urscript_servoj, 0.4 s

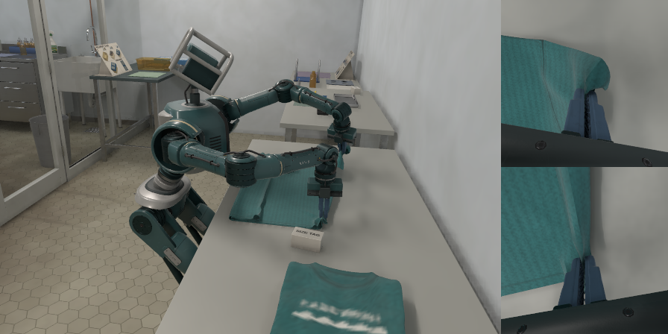R joints 94 35 -93 82 91 -88 -48, 547 -185 842, 6 0 -100, 99 9 6, 4. L joints 113 27 -118 70 91 -93 -73, 588 286 916, 10 44 -89, 94 -33 -5, 4. Torso joints 256. Base. Camera 571 -1385 1468, -21 91 -37, 97 24 3
servoj([1.6424, 0.6084, -1.6199, 1.4246, 1.5884, -1.5318, -0.8444]) # right
rq_move(245) # right
servoj([1.9800, 0.4719, -2.0681, 1.2254, 1.5829, -1.6197, -1.2696]) # left
rq_move(247) # left
set_torso([0.256])
set_base([0.000, 0.000, 0.0000])

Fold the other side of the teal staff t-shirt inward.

servoj([1.6515, 0.6617, -1.6131, 1.5271, 1.5546, -1.5003, -0.7944]) # right
rq_move(255) # right
servoj([2.0791, 0.4965, -2.0959, 1.4002, 1.5946, -1.7218, -1.0315]) # left
rq_move(255) # left
set_torso([0.257])
